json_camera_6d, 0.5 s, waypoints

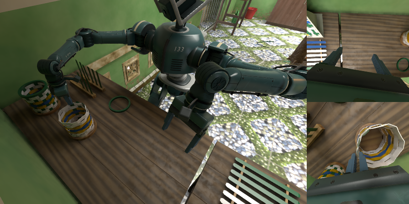R -434 -3 756, -1 68 74, 46 66 -60, 10. L 73 109 454, -32 80 50, -64 -57 51, 90. Base. Camera 732, 2 -68 -74
{"right": {"position": [-0.434, -0.003, 0.756], "rotation": [0.887, -0.332, 0.321, 0.462, 0.656, -0.596], "gripper": 0.010}, "left": {"position": [0.073, 0.109, 0.454], "rotation": [-0.700, 0.160, -0.696, -0.640, -0.573, 0.512], "gripper": 0.090}, "base": [0.000, 0.000, 0.000]}

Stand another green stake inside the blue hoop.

{"right": {"position": [-0.436, -0.024, 0.748], "rotation": [0.899, -0.315, 0.306, 0.439, 0.665, -0.605], "gripper": 0.015}, "left": {"position": [0.073, 0.109, 0.455], "rotation": [-0.700, 0.160, -0.696, -0.640, -0.573, 0.512], "gripper": 0.090}, "base": [0.000, 0.000, 0.000]}
